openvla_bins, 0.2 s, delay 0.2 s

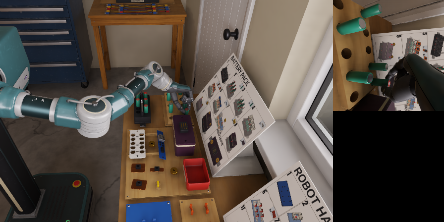R 80 -7 1074, 34 92 20, 78 -39 48, 4, tips 15 35 124, 15 63 125, 6 44 72, -10 40 64, -21 39 58. Camera 758, 2 -76 -65

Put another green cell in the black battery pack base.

129 111 113 128 128 128 0 127 129 127 128 126 127 128 128 127 128 128 128 128 128 127
